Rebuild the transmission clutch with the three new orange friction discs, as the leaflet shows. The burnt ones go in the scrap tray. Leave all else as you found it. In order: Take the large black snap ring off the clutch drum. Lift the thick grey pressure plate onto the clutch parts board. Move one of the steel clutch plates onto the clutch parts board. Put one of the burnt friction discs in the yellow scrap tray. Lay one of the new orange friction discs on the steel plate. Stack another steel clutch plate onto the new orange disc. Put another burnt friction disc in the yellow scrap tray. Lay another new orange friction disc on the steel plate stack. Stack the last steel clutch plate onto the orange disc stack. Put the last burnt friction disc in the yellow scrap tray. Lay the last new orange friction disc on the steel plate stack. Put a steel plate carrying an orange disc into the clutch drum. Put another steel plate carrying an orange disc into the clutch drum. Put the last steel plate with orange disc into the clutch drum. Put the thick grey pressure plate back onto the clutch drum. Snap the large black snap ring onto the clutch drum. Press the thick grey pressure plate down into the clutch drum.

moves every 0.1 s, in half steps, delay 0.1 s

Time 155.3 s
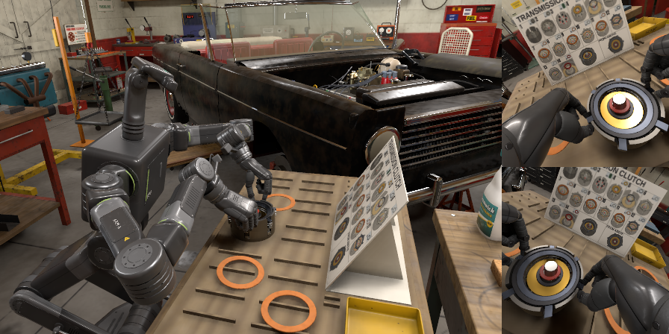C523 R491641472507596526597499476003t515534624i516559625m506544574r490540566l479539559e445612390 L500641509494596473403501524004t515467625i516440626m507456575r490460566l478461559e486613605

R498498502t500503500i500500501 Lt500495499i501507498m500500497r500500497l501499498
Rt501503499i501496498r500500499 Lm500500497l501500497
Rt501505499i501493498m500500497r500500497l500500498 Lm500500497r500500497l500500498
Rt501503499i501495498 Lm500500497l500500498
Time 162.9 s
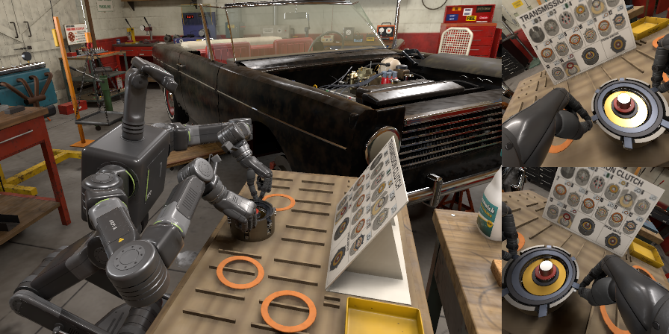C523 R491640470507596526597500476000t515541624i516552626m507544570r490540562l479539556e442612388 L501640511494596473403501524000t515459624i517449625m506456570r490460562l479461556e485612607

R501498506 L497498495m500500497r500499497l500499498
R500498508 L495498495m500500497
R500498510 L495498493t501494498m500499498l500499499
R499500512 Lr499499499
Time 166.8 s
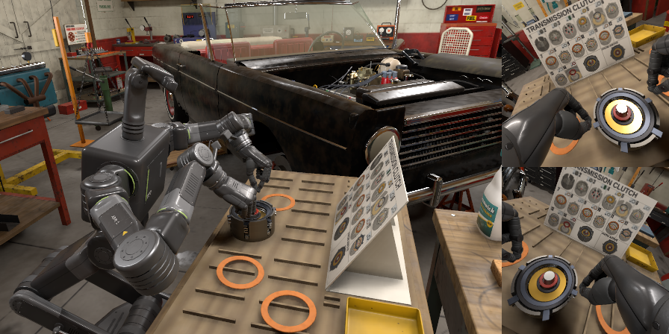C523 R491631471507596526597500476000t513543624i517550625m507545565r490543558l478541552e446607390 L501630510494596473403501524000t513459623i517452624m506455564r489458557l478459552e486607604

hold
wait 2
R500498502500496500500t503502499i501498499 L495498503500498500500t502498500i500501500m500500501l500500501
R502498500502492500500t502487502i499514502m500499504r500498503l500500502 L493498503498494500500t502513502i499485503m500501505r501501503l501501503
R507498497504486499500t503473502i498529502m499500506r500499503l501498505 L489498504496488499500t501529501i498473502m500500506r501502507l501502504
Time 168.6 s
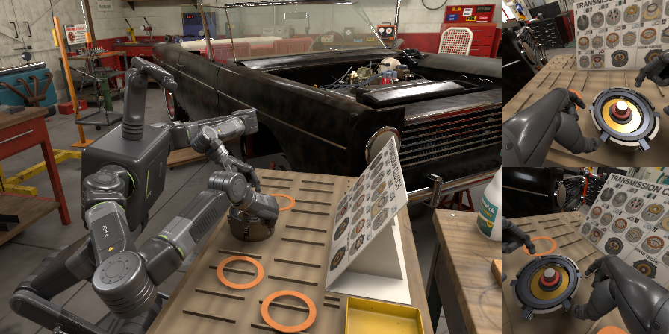C523 R501637471488591540596500528044t515507624i515587625m506543574r490540566l479539560e436616385 L490637510513591460404501473043t515493624i515413625m506457574r490460566l479461560e490600595

R498520502 L500518502
L500508502
R498500502
R498498502
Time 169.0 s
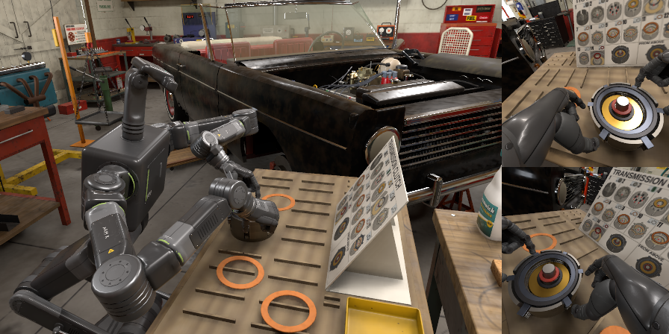C523 R501641471488591540596500528044t515507624i515587625m506543574r490540566l479539560e435618385 L490641510512591460404501473043t515493624i515413625m506457574r490460566l479461560e490600595

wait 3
R499498504 L500498500
R498498508 L501498496
R496496509 L500498492
R495496511 L500498490
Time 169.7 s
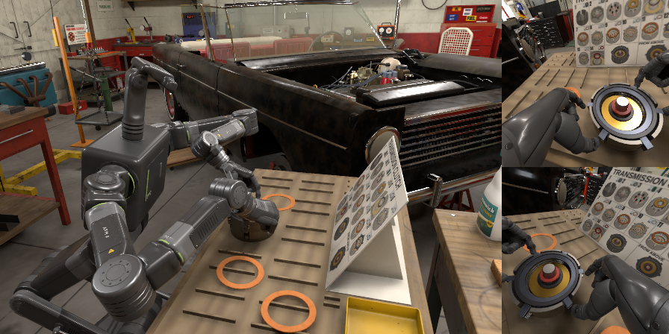C523 R501641472488591540596500528044t515507624i515587625m506543574r490540566l479539560e436618385 L490641509512591460404501473043t515493624i515413625m506457574r490460566l479461560e490601594

R495496511 L500500490
R496498509 L502500492
R496498507
Li501501500
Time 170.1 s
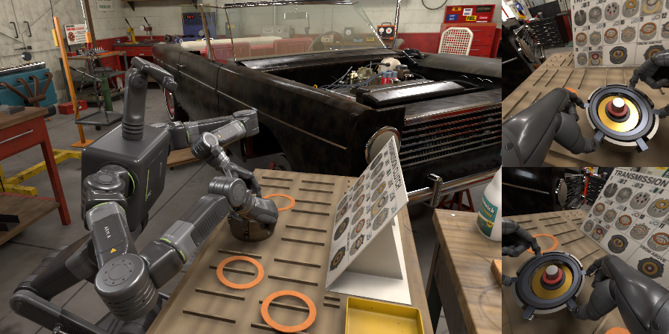C523 R501641473489591540596500528044t514506624i515587625m506543574r490540566l479539560e437618385 L490641508512591460404501473044t514494624i514412625m506457574r490460566l479461560e491601592

Rt502501500i501499501 Li502501500
Lt502499500i502502500
Rt503501500 Lt503499501
Rt502501500
R497500505t501506500i501495500m500500499l500500499 L498498498i502502501
R497500505500500500500t501510500i501490500m500500497r500500497l501500497 L498498498500498500500t502498500
R496502507500502500500t502512500i501488500 L499498496500496500500t502498500i501505501
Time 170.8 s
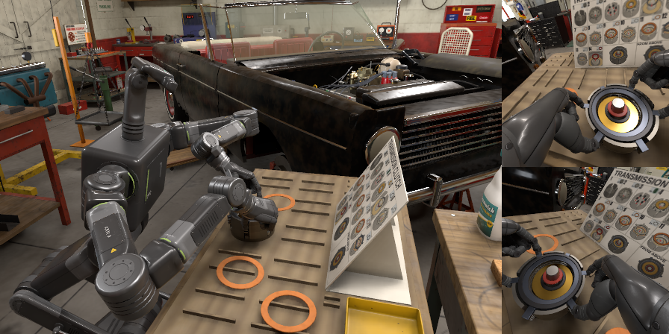C523 R501641474489591540596500528043t514507624i515587626m506543574r490540566l478539560e437618386 L491641507513591460404501473045t514495625i515412625m506457574r490460566l479461560e491601592

R496500507500504500500t502508500i501492500m500500497r500500497l501501497 L499498496498494500500t501494500i500509500m500500498r500500498l500500498
R496498507500504500500t502506500i501495500m500500497r500500497l500500497 L499496496t502489500i501513500m500500497r500500497l501500497
R496496507t503504500i501497500m500500497 L499494496500498502500m500500497r500500497
R494496509m500500497r500501498l500501499 L499492496t504490500m500500497r500500497l501499497
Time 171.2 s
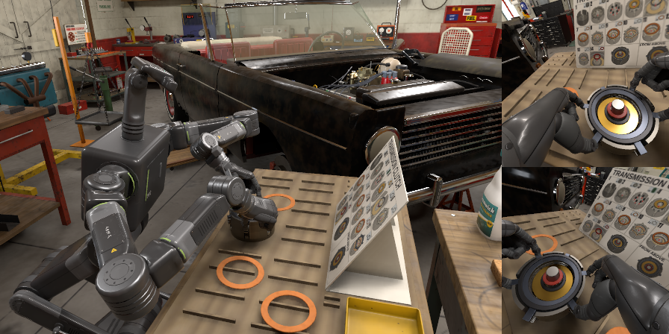C523 R501641474490591540597500525042t512507624i514585626m506543570r490540562l479539556e437618386 L491641507514591460405502469042t511493624i514414625m506457573r490460564l479461558e491601590

R495498511t504501501i501500500m500500499 L501498494500500500500t503494500i501503500m500500497r500500497
R495496511m500500502r500501502l500501502 L501496494t503499500i501499500m500500497r500500497l500500498e501492494
R495494511m500500503r500500503l501500503 Lt503506500i501492500m500500497r499499498l500499498
Rt504500500i501500500m500500503r500500503l501499503 L499496496m500499500r499499501l500500501
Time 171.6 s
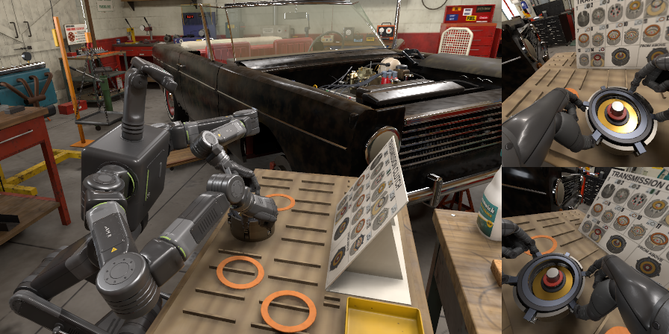C523 R501640474490591540597500525042t511508624i514586625m506543569r490541561l478540555e438618386 L491639507514591460405501469033t512486624i514420625m506457569r491460560l479460555e491599590

R496496507m500500503r500500502 Lm500500503r500500503l500500502
R496498507 L498494500m500500504r500500504l500501503
Rr500500501l500500501 Lm500500503
Lm500500502r500500502l500500502
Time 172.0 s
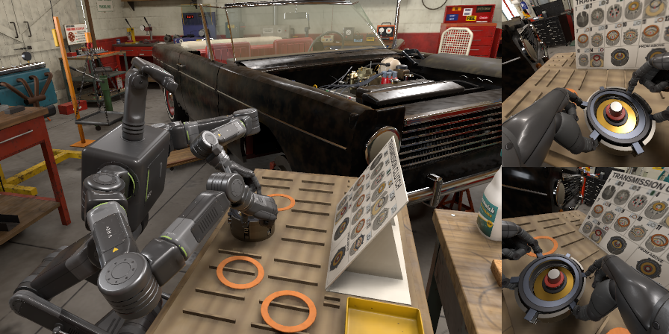C523 R500639475490591540597500525043t511507624i514586625m506543573r490541564l479539558e438618386 L491639506514591460405501469042t513492624i515414625m506456570r490459562l479460557e492599589

R497500503500502500500 Li500501500
hold
Rt502503500i501498500
Lm500500501
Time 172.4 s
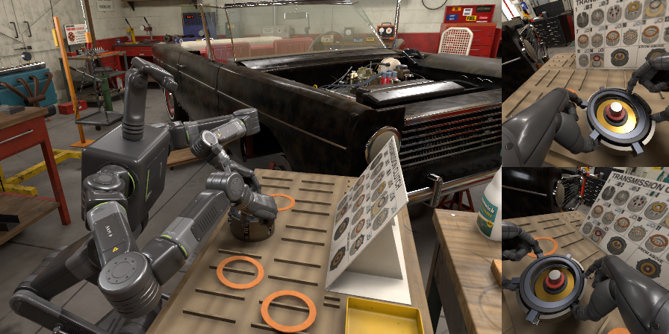C523 R500639475490591540597499525043t514507624i515586625m506543573r490541565l479539559e438617386 L491639506514591460405501469042t513492624i515414625m506456573r490459564l479460558e491599589

R498502502 L500498502
R498502498
R499500494
R501500488
R501502486
R501506486 L498500500
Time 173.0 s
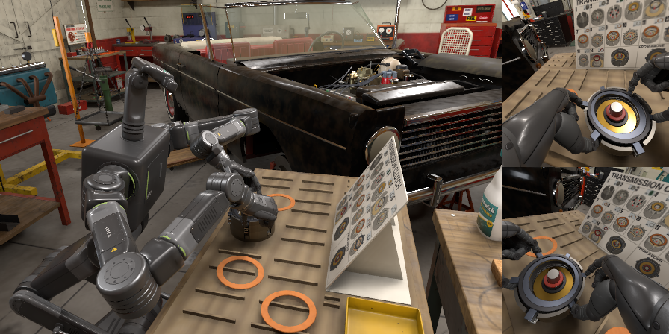C523 R501639474490591540597500525043t516507624i515586625m506543573r490541565l479539559e437617386 L491639506514591460405501469042t514492624i515414625m506456573r490459564l479460558e491599589

R502510490t499500500i500501500
R501512494t500498500i500502500m500500502r500500502l500500501
R498508498
R498504500m500500501
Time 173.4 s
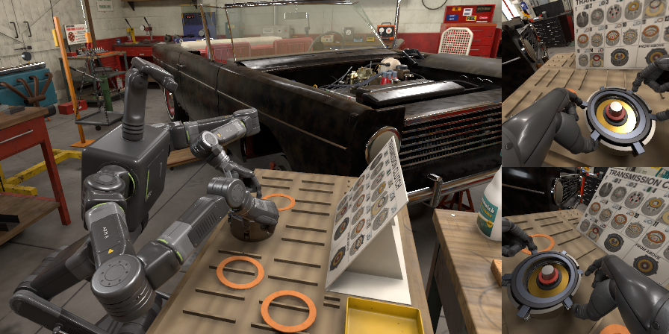C523 R501641471490591540597500524041t515508624i515586625m506543573r490541565l479539559e435618385 L491639506514591460405501469042t514493624i515414625m506456573r490459564l479460558e492599589

R500502502
R500500502
hold
hold
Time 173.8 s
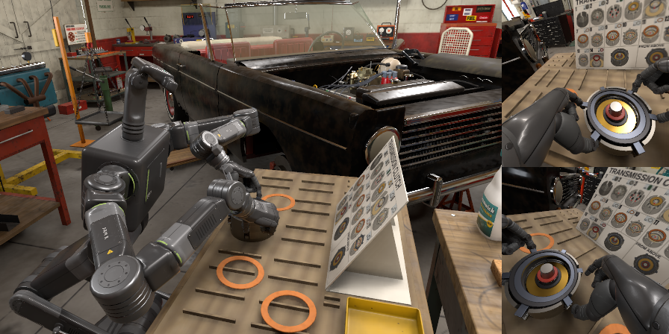C523 R501642471490591540597500524043t515507624i515586625m506543574r490541566l479539560e435618385 L491639506514591460405501469042t514493624i515414625m506456573r490459564l479460558e492599589

R497498503
hold
R499498506
R498498508
R498498510
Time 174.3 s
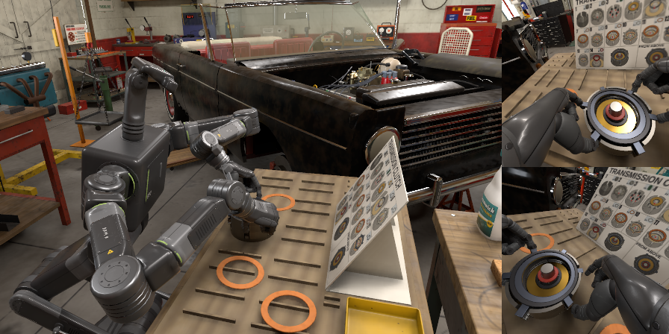C523 R501642471490591540597499524043t515507624i515586625m506543574r490541566l479539560e435618385 L491639506514591460405501469042t514493624i515414625m506456573r490459564l479460558e492599589

R496498509
R496498509
R494498509
R496496509
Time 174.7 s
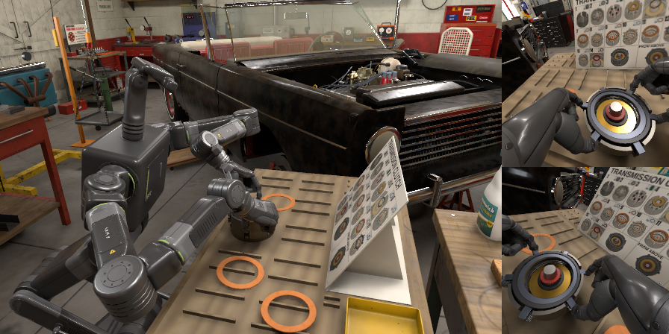C523 R501642473490591540597500524043t514507624i515586625m506543574r490541566l479539560e436619385 L491639506514591460405501469043t513493624i514414625m506456573r490459564l479460559e492599589

R496496509t501500501
R496494509
R495492511
R496490509
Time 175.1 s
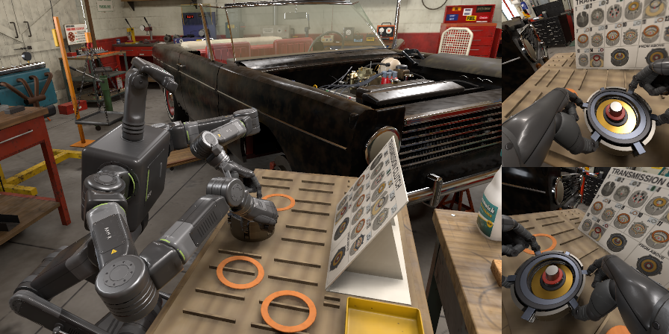C523 R500642474490591540597500524045t513506624i515587625m506543574r490541567l479539560e437619386 L491639506514591460405501469043t513493624i514413625m506456573r490459564l479460559e492599589

R496488509t503502500i501495501r500500499
R496488507t503507500i501490500m500500497r500500497l500500498
R498490508t503511500i501486500
R499492506m500500497r500500497l501500497
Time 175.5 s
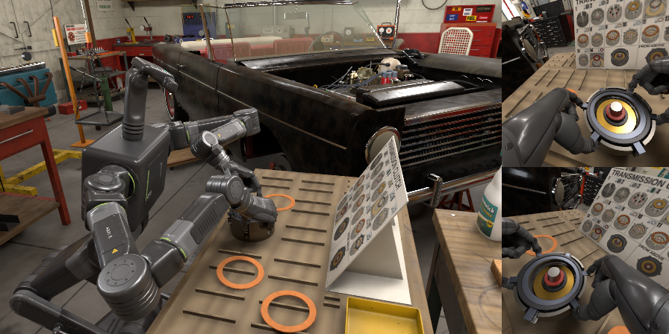C523 R500640475490591540597500524043t512506624i514586625m506543574r490541565l479539559e438618386 L491639506514591460405501469044t513493624i514413625m506456573r490459565l478460559e492599589

Rt503506500i502494500m500500497r500500497
Rt502497500i501507500m500500497r500500497l501501498
R493500511r500501499l500501499 Lt502497501i503504501
Rt503493500m500500501r500500501l500500501 Lm500500499l501500499
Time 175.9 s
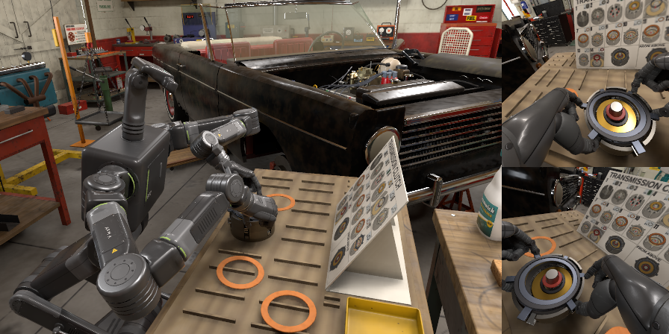C523 R501639474491591540597499524032t512514624i514580625m506543569r490541561l479540556e438618386 L491639506514591460405501469045t513494624i513412625m506456573r490460565l478460559e491599589

Rm500500503r500500503 Lm500500498r500500499
Rm500500503l500499502 Lt502495500i502507500r500500498l501500498
Rm500500502 Lt502490500i502511500m500500497r500500497l500500498
Rr500500501 Li502511500m500500497r500500497l500500498
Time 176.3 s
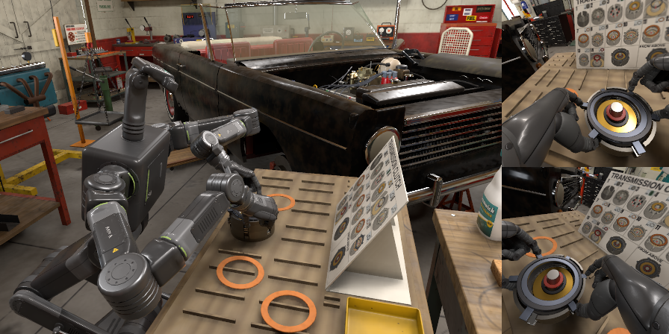C523 R501639474491591540597499524038t510512624i514587625m506543571r491541564l478539557e438618386 L491639506514591460405501469042t513492625i514414625m506456572r490460564l479460557e491599589

Rm500500501 Lt501497500i501504500m500500497r500500497l501500498
Rl501500501 Lt502495499i502508499m500500497r500500497l501499498
Lt502500500i501503500r500499499
Lt502500500m500500501r500499502l500500501
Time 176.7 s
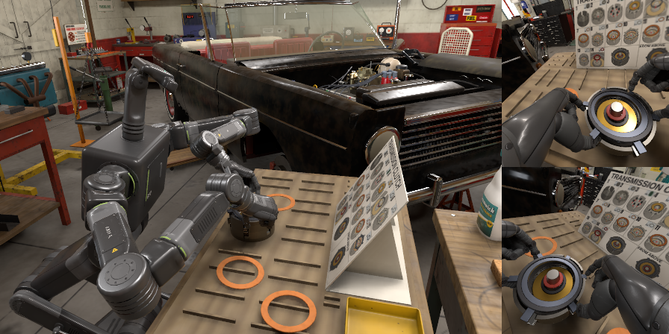C523 R501639474491591540597499525038t508512624i515587625m506543573r491541565l478539558e438618386 L491639506514591460405501469034t513488624i514420625m506456568r490460560l479460555e491599589

Lm500500504r499500504l500501503
Lt502504500i500489500m500500505
Lr500501503l500500502
Lm500500502
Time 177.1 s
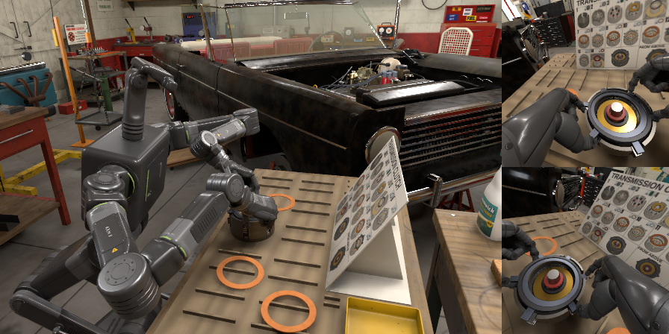C523 R501639474491591540597499525038t509512624i515586625m506543573r491541565l479539559e438618386 L491639506515591460405502469034t513489624i514424625m506457570r490459563l478461557e492599589

Ll501500501
Lt501494500i501502500m500500501
Lt501500500i501493501
Lt500494500i501503501
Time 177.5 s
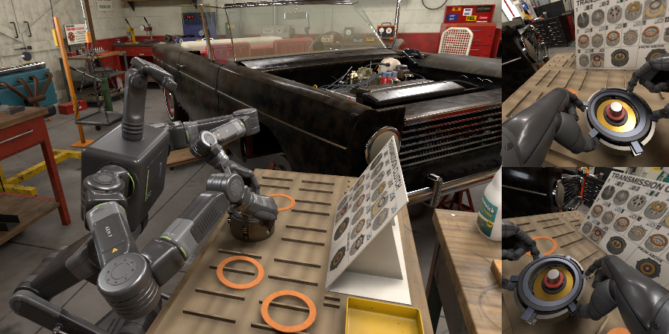C523 R501639474491591540597499525038t509512624i515586625m506543573r491541565l479539559e438618386 L491639506514591460405502469037t514492624i514423625m506457572r490460565l479460558e492599589

Lt502501500i501492500
hold
hold
hold
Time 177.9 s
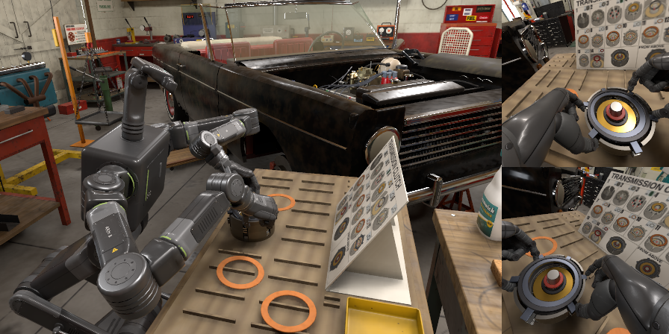C523 R501639474491591540597499525038t510512624i515586625m506543573r491541565l479539559e438618386 L491639506515591460405502469040t514494624i514421625m506457573r490460565l479460558e492599589

R495502505 L502500502
R495502503t505502500i500491500 L501500504
R496504499 L500502508
R497504497t505496500i501501500 L500502510
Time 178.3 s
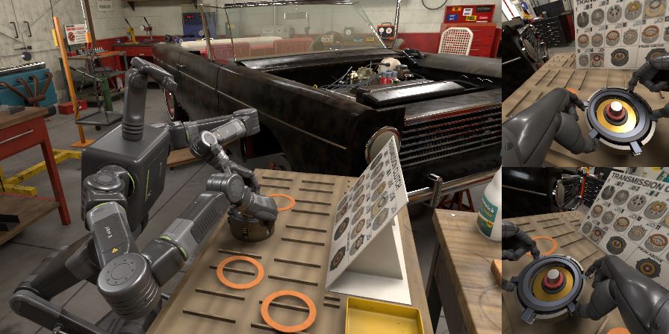C523 R501639474491591540597499525037t510512624i515585625m506543573r491541565l479539559e438618386 L491639506514591460405501469040t514493624i515421625m506456573r490460565l479460558e492599589

R498506498 L499504512
R499502496500498502500t502494501 L499504512
R499502494i500501500 L497502514t499492500i500506500
R502500492 L495500513500502500500
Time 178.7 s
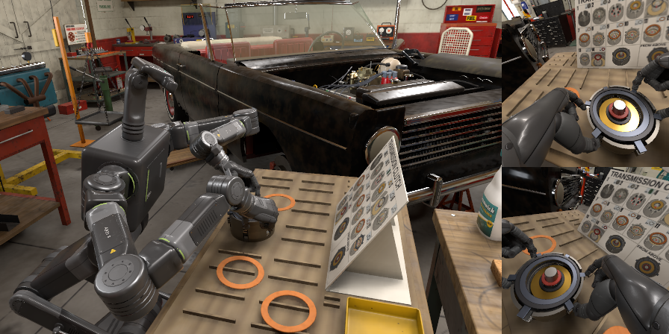C523 R501640473490591540597499525041t514509624i516586625m506543573r491541565l479539559e437618385 L490640508514591460405501469041t516493624i515418625m506456573r490460565l479460558e491600591

R502498492500498500500 L495500513t500501500i500495500
R502498492i500501501m500500502r499500502l500500501 L495500511m500500501r500500501l500501501
R501498494i500501500 L496500509i500492500
R501498496 L497500505500502500500m500500501r500500501l500500501
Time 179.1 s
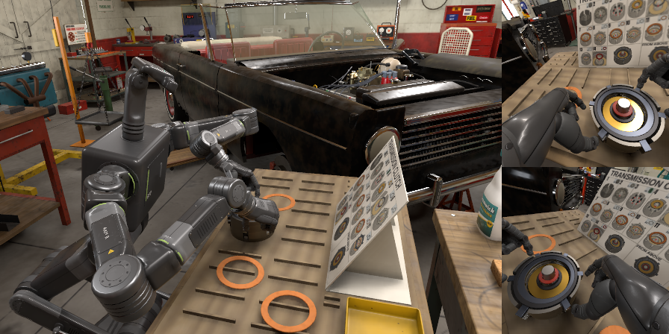C523 R501640471490591540596499526043t515507625i515587626m506543574r490541566l479539560e435618385 L490640510514591460405501470041t515492624i515415625m506457573r490460565l479461559e490600594

R500498498
L497498503
hold
hold
hold
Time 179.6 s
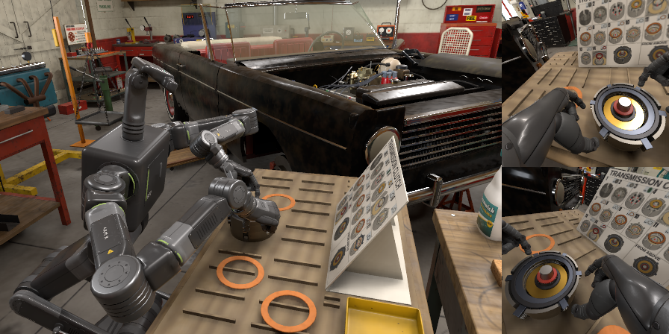C523 R502640471490591540597499526043t515507625i515587625m506543575r490541566l479539560e435618385 L489640511513591460404501471043t515493624i515414625m506457574r490460566l479461560e490600594

R496498499500502500500t500494499i500506500 L502498502500502500500t500505500i500495500
R492500498498506500500t500488499i500512500 L505500503502508500500t500510500i500489500
R486500499496514499500t500484499i500514499e491490494 L509500504504514501500t500515500i500488501
R480500499496520499500t500486499i500512499 L513502505504522501500t500515499i500487499
R476500499494524499500i500507499 L519502506504528501500i500492498
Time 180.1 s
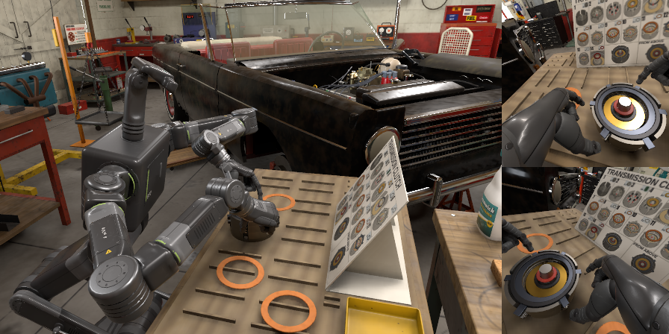C523 R501641470491591540597500523056t515499624i515596625m506543575r490541566l479539560e434617384 L490640511512591460403501474055t515500624i515405625m506457574r490460566l479461560e489600597

R474504496494526501500 L521502507506532501500e479502548
R474506498494528501500 L522502503506532499500
R473506500494530501500 L522502501506532499500
R472504504492532500500 L525504498506532499500
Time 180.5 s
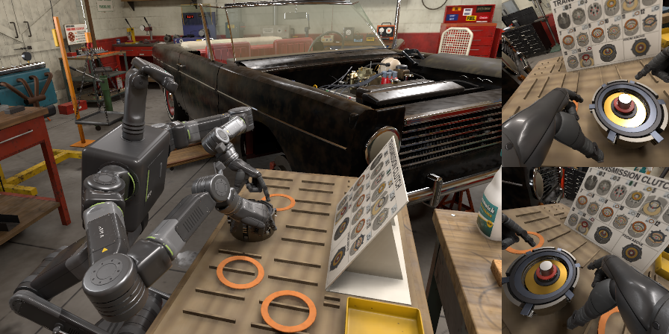C523 R496642469499593537600500504071t515488623i515605624m506543575r490541566l479539560e432616383 L495641512502593463400501496072t515512623i515395623m506457574r490460566l479461560e486601606

R474504506492532500500 L525504498506532499500
R476504507494530501500 L521506497504530499500
R480504508494526501500 L517504498504526499500
R484504507496518501500 L513502497502518498500e494498507
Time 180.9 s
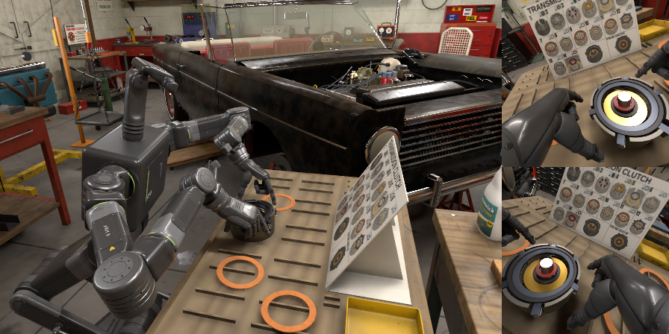C523 R492643469507594532598499481071t515488623i515605624m506543575r490541566l479539560e437616385 L500643511495595468402501519072t515512623i515395623m506457574r490460566l479461560e483603611

R489502504496510501500 L509500498502512498500
hold
R496498501500502500500
hold
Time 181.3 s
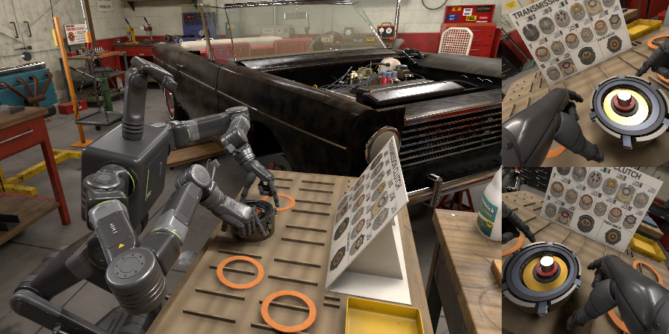C523 R490644470509595529596499473071t515488623i515605624m506543575r490541566l479539560e441616388 L502643511492595470404501529072t515512623i515395623m506457574r490460566l479461560e482602611

R498498502500500500500
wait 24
Rt500508501i500497501 Lt500491502i500510502
Rt500513501i500491501 Lt500485501i500516501
R500498502t500514500i500488501 Lt500485500i500517495
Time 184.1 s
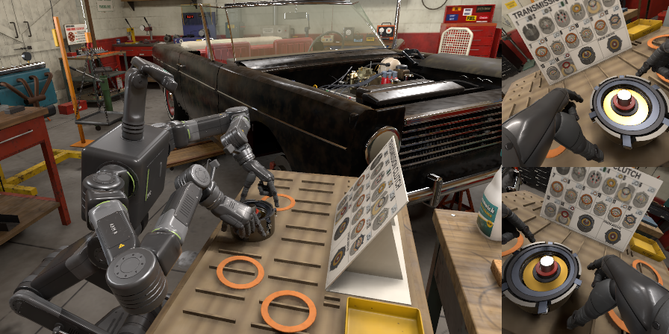C523 R490644470509595529596499472069t515490623i515604624m506543575r490541566l479539560e441616388 L502643511492595470404501528069t515510623i515397624m506457574r490460566l479461560e482602611

Rt500512495i500488497 Lt500488494i500513488
Rt500512488i500489490 Lt500489487i501512484
Rt501511484i501487483 Lt501489484i501510489
Rt501509488i501489486 Lt501491488i501510495
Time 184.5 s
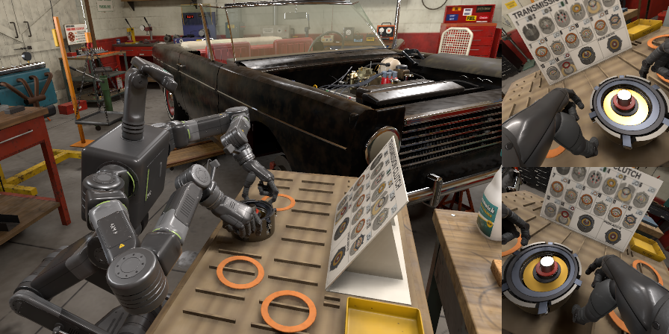C523 R490644470509595529596499472041t515509619i515586621m506543575r490541566l479539560e441616388 L502643511492595470404501528037t515491618i515420613m506457574r490460566l479461560e482602611

Rt501511494i501490493 Lt501489494i501509499
Rt501510498i501490499 Lt501490498i501505499
Rt501511499i501490500 Lt501490500i500505500
Rt500500499i500499499m500500499r500500499l500500499 Lt500502500i500501500
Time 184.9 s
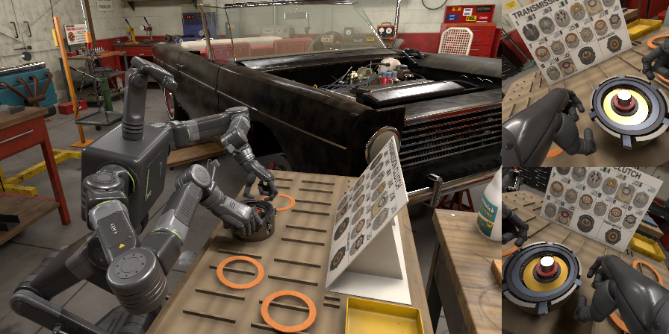C523 R490644470509595529596499472020t517522607i517571608m506543575r490541566l479539560e441616388 L502643511492595470404501528019t517477606i517431608m506457574r490460566l479461560e482602611

Rt500501499i500498498m500500497r500500497l500500498 Lt500502500i501504499m500500498r500500498l500500499
Rt500497500i500497500m500501500r501500500l500500499 Lt500502500i500502500m500500501r500500501l499500500
Rt500502500m500500501l500500501 Lt500497500i500502500m500500501r500500501l500500501
Rt500504500l500500501 Lt501495500l500500501
